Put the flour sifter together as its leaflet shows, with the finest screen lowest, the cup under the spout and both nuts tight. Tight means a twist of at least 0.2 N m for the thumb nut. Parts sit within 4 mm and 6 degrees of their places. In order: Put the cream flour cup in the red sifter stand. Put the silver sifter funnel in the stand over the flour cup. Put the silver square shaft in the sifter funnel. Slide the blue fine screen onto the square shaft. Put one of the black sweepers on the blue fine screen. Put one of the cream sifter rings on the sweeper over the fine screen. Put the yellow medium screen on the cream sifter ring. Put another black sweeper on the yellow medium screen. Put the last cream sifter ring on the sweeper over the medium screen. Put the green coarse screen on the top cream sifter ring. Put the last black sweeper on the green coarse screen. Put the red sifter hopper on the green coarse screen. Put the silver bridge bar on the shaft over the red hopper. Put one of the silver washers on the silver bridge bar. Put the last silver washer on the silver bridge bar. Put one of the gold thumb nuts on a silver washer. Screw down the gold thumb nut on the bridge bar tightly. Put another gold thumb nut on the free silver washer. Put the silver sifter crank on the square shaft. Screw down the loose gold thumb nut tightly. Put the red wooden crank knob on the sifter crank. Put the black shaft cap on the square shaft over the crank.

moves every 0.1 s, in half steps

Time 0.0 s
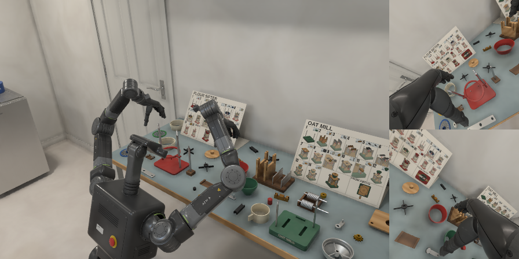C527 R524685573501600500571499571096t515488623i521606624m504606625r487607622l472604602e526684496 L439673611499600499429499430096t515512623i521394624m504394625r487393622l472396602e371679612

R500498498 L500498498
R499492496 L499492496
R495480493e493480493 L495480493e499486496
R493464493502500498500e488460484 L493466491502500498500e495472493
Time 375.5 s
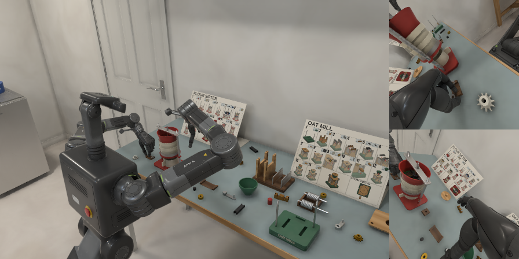C527 R490683573499600500535500594096t513473614i521622614m504622615r487623611l471619591e519643479 L416747650504600497426505567005t515468624i516439625m506456570r490459562l479460556e349683614

Lt500506500i499493500m500500502l500500502
Lt500504500m500500502r500500502l500500502
Lm500500502r500500502
Ll500500501
Ll500500501
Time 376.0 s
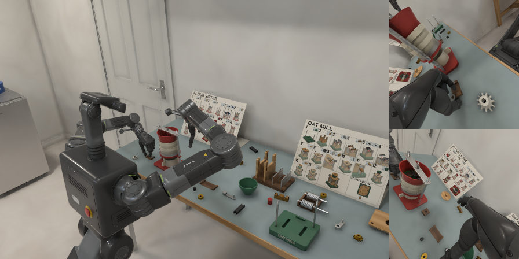C527 R490683573499600500535500594096t513473614i521622614m504622615r487623611l471619591e519643479 L416747650504600497426505567015t515474624i515432625m507456574r490459565l478460559e349683614

Lm500501501r500501501
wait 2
L498486498
L498474498
L501464496500494500500
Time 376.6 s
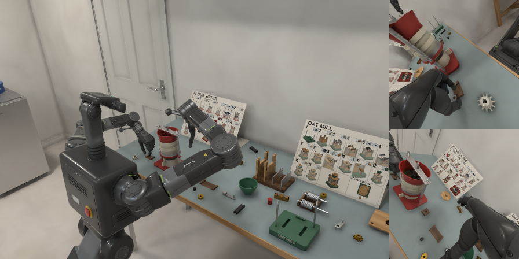C527 R491683573499600500535500594096t513473614i521622614m504622615r487623611l471619591e519643479 L415744650504600497425505566015t515474624i515432625m507457574r490460566l478460559e349682614

L503464494500486500500
L505474493502474500500e470482495
L507484493502466502500
L507490491502462502500
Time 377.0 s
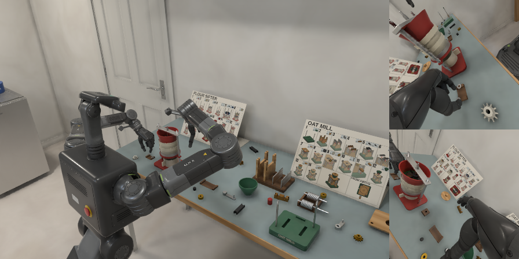C527 R490682573499600500535500594096t513473614i521622614m504622615r487623611l471619591e519642479 L417740650503600498414503551015t515474624i515432625m507457574r490460566l478460559e343678613

L509492491502462502500
L509490491500462502500
L509488491500460502500
L507488491502460502500
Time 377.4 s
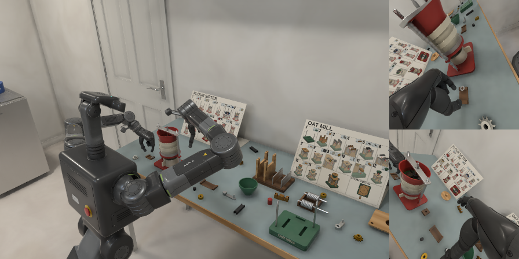C527 R491683573499600500535500594096t513473614i521622614m504622615r487623611l471619591e519643479 L418738648501600499403501524015t515474624i515432625m507457574r490460566l478460559e336677611

L509488491502462502500
L509490491502462502500
L507492491502462502500
L507492493502460500500
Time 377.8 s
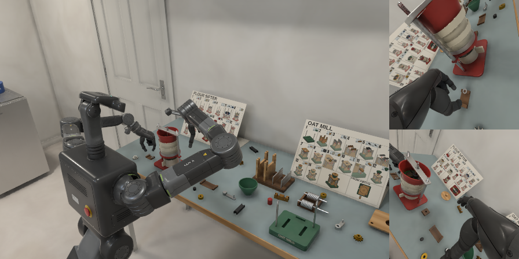C527 R491683573499600500535500594096t513473614i521622614m504622615r487623611l471619591e519643479 L420737647499600500400499497015t515474624i515432625m507457574r490460566l478460559e331675609

L507494493500460500500
L506498491500460500500
L506500491500462500500e492488497
L505500493500462500500
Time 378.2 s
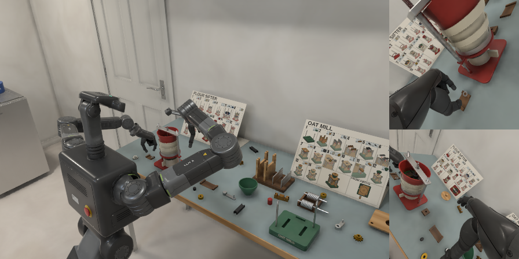C527 R490683573499600500535500594096t513473614i521622614m504622615r487623611l471619591e519643479 L421737646499600500405499469015t515474624i515432625m507457574r490460566l478460559e329673608

L505500493500460500500
L503502492500460500500
L503500492500460500500
L503498492500462500500
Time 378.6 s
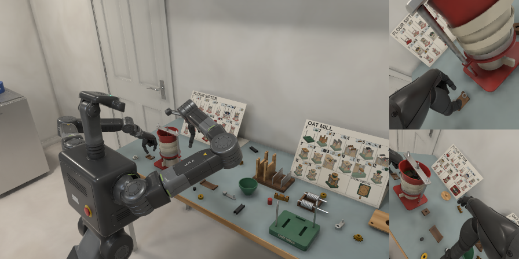C527 R490683573499600500535500594096t513473614i521622614m504622615r487623611l471619591e519643479 L422738645499600500417499444015t515474624i515432625m507457574r490460566l478460559e329673608

L505498493500464500500
L505498493500470500500
L503500494500476500500
L503498494500482500500
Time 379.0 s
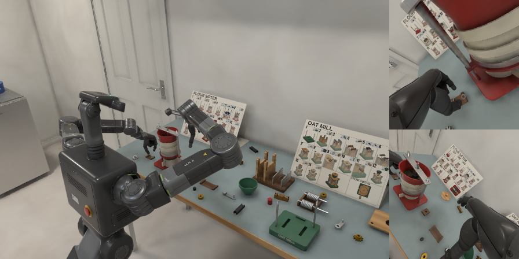C527 R491683573499600500535500594096t513473614i521622614m504622615r487623611l471619591e519642479 L423738644500600500431499428015t515474624i515432625m507457574r490460566l478460559e330673609

L503498496500488500500
hold
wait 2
Lt500501501i500497501
Lt499509502i499488502
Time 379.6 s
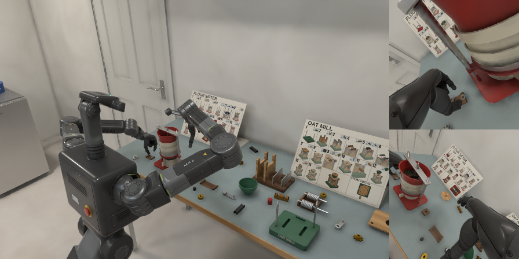C527 R490683573499600500535500594096t513473614i521622614m504622615r487623611l471619591e519642479 L423738644500600499433499426016t515475625i515431625m507457574r490460566l478460559e331674609

Lt499522502i499476502
Lt500532499i500471499
Lt501529497i501474497
hold
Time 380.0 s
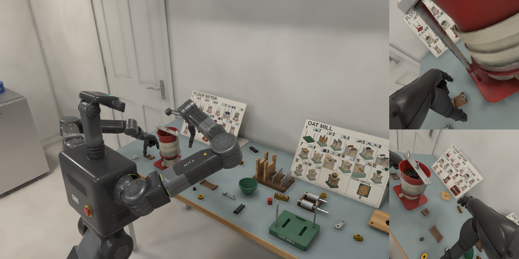C527 R490683573499600500535500594096t513473614i521622614m504622615r487623611l471619591e519642479 L423738644500600499433499426065t515508624i515398625m507457574r490460566l478460559e331674609

hold
hold
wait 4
L498498498t500493501i500509501
L498500498t500487501i500514501
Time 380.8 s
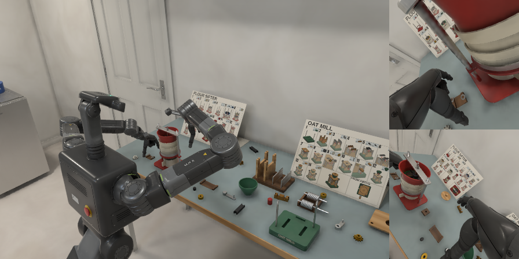C527 R491683573499600500535500594096t513473614i521622614m504622615r487623611l471619591e519642479 L423738644500600499433499426065t515508624i515400625m507457574r490460566l478460559e331674609

L499504496t500485500i500516497
L501506496t500488495i500514489
L501508496t500489489i501513483
L500510498t500488484i501511487
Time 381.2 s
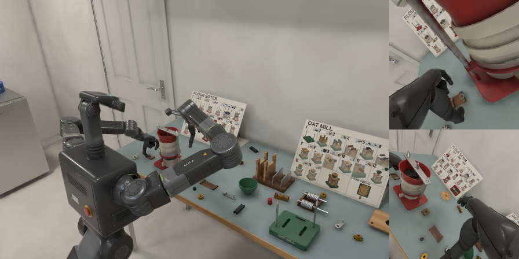C527 R491683573499600500535500594096t513473614i521622614m504622615r487623611l471619591e519642479 L423740644499600499433499426037t516491617i516421611m507457574r490460566l478460559e331674609

L498510498t500490487i501510493
L498510498t501489492i501510499
L499510496t501490497
L501510496t502489499i501505500
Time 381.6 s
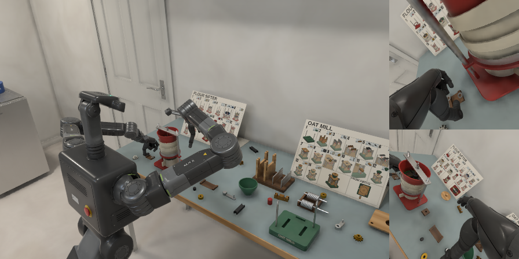C527 R490683573499600500535500594096t513473614i521622614m504622615r487623611l471619591e519642479 L423743644500600499433499426018t517477607i517431608m507457574r490460566l478460559e331675609

L501510496500500502500t500498500i500501499
L500510498t500502499i501503498m500500498r500499498l501500499
L500510498t500503500i500503500m499500500r500499500l500501501
L498508498t500497500
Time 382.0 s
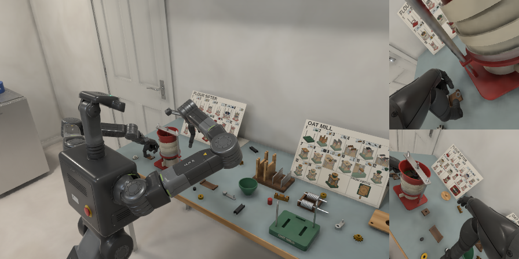C527 R491683573499600500535500594096t513473614i521622614m504622615r487623611l471619591e519642479 L423745644499600499433498426016t517477606i518435607m506457573r490459565l479461559e332676609

L499506496i500501501m500500501r500500501
L499506496t500495500
Lt500499499i500502499l501500499
L500500498t500499499i500503499m500500497r500500497l501499498
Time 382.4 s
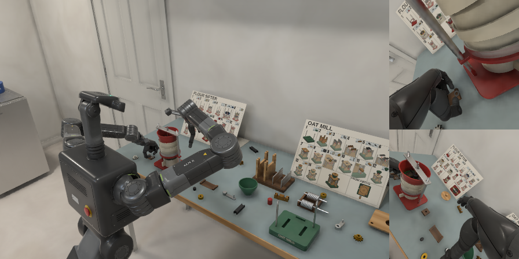C527 R490683573499600500535500594096t513473614i521622614m504622615r487623611l471619591e519642479 L423747643499600499433498426011t517472606i518436607m506457573r490459565l479461559e332676609

Lt500501500i500501500m500499500r499500500l501500500
L500498498t501499500i500499500r500500501l500500501
Lm500500502l500500501
Lt500499500
hold
Lt500497500i500501500
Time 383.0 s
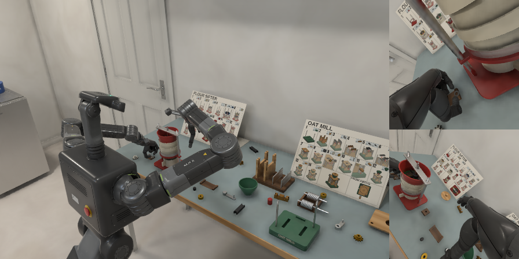C527 R490683573499600500535500594096t513473614i521622614m504622615r487623611l471619591e519642479 L423747643499600499433498426010t517471606i518435607m506457574r490459566l479461560e332676609

L500498498t500498499i500502499m500500499r500500499l500500499
Lt500498500i500502500m500499500r499500500l500500501
Li500501500l501500500
Lt500498500i500502500m500500498r500500498l500500498
Lt500501500i500500501m500500501r501500500l500500499
Lt500499499i500502499m500500499r500500499
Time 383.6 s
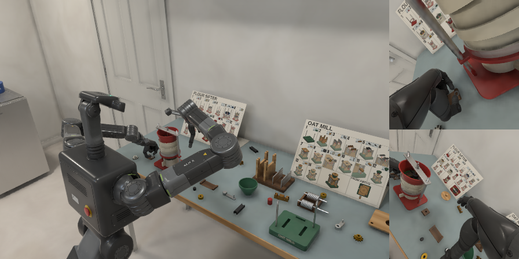C527 R490683573499600500535500594096t513473614i521622614m504622615r487623611l471619591e519642479 L423747644499600499433498426007t517469606i518437608m506456573r490460565l479461558e332676609

Lt500499500i500501500m500500502r500500501l500500501
Li500502499m499500500
L500498498t500498499i500503499m500500498r500500498l500499498
L500500498t500500501i500500501m500500501r500500501l500500501
L500502500t500499500i500501500m501500500r499500500l501500500
L500502500t500501501i500499501m500500502r500500502l500500501
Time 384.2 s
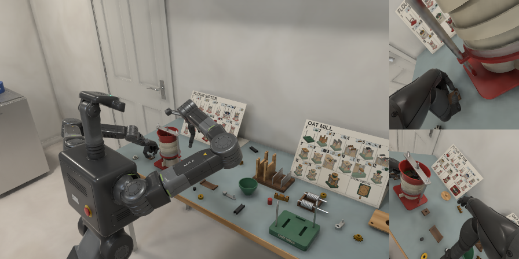C527 R490683573499600500535500594096t513473614i521622614m504622615r487623611l471619591e519642479 L423748644499600499433498426004t517467606i518439608m507457574r490460565l478461559e332677609

L500502498l500500501
L498504498
L498504498
L500502498
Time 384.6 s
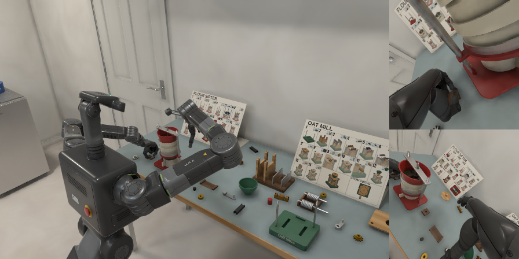C527 R490683573499600500535500594096t513473614i521622614m504622615r487623611l471619591e519642479 L423749644499600499433498426005t518467606i518439608m506457574r490460566l478461560e333677609

L500502498
L500502498
hold
hold
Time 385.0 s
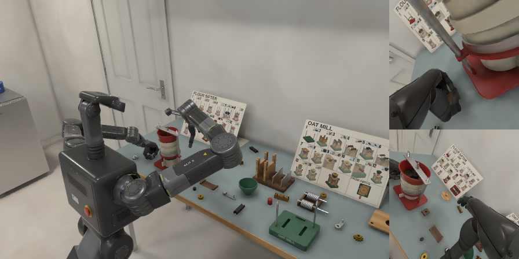C527 R490683573499600500535500594096t513473614i521622614m504622615r487623611l471619591e519642479 L423750644499600499433498426005t518467606i518439608m506457574r490460566l478461560e333677609

hold
Lt500495500i500505500
hold
Li500505500
Lt500500499i500502499r500500499l501500499
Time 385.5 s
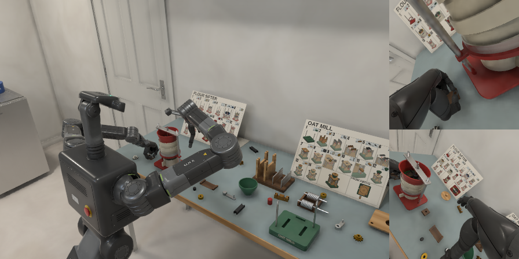C527 R490683573499600500535500594096t513473614i521622614m504622615r487623611l471619591e519642479 L423750644499600499433499426002t517466608i518440609m506457574r490460566l478461560e333677609

Lt501497497i501504497m500500497r500500497l501500498
Ll501500497
Lt501495498i501504498m500500497r500500497
Lm500500497r500500497l500500497
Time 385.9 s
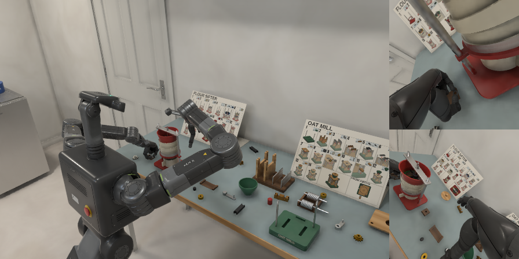C527 R490683573499600500535500594096t513473614i521622614m504622615r487623611l471619591e519642479 L423750644499600499433498426003t518466606i518441608m506456571r490460563l479461557e333677609

L501498496t500495498m500500497r500500497
Lm500500497r500500497l500500498
Lm500500497r500500497l500499498
hold
L500494498m500500497r500499498l500499498
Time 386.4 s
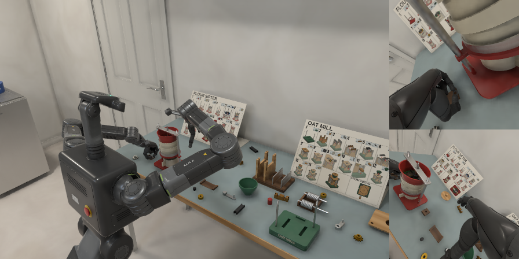C527 R490683573499600500535500594096t513473614i521622614m504622615r487623611l471619591e519642479 L423750644499600499433498426003t518466607i518441608m506456567r490460559l479460554e333677609

L500488498
L500482498
L500478498m500499499r499499499l500499499
L500476498
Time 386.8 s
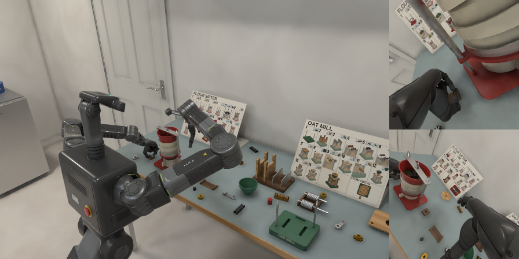C527 R491683573499600500535500594096t513473614i521622614m504622615r487623611l471619591e519642479 L423747644499600499433498426003t517466607i518441608m507456565r490459558l478459552e332677609

L500478498e498488502
L500482498
L500488498
hold
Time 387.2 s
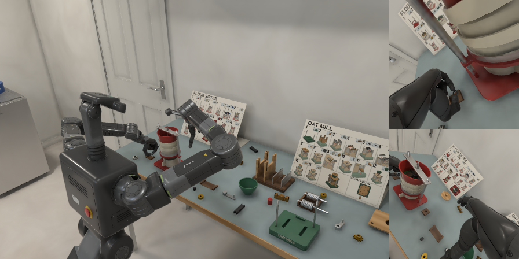C527 R491683573499600500535500594096t513473614i521622614m504622615r487623611l471619591e519643479 L423744644499600499433498426003t517466607i518441608m506455564r490458557l478459552e332675609

hold
hold
L498488498
L498476498
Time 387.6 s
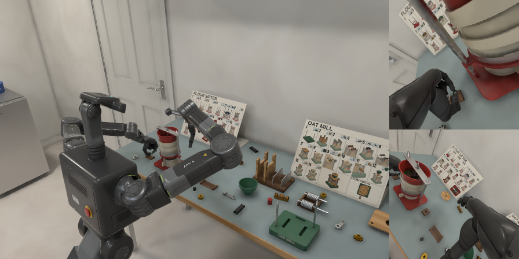C527 R490683573499600500535500594096t513473614i521622614m504622615r487623611l471619591e519643479 L423743644499600499433498426003t517466607i518441608m506455564r490458557l478459552e332675609

L496460497
L494448497
L492436499
L492430499
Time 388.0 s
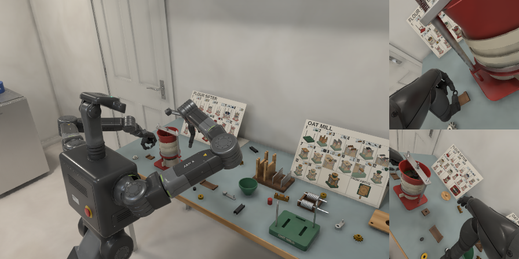C527 R490683573499600500535500594096t513473614i521622614m504622615r487623611l471619591e519643479 L421732644499600499433499426003t517466607i518441608m506455564r490458557l478459552e329673608

L494426499
L496426499
L500426498
L503426496
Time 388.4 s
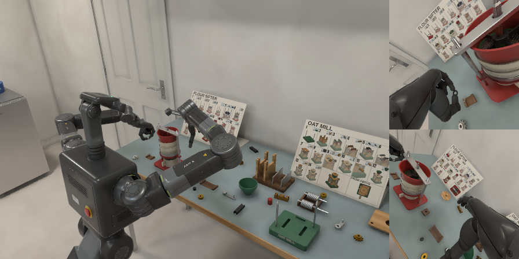C527 R490683573499600500535500594096t513473614i521622614m504622615r487623611l471619591e519643479 L421717644499600499433499426003t517466607i518441608m506455564r490458557l478459552e328670608

L503424494e504478501
L501424494
L501426496
L501430496
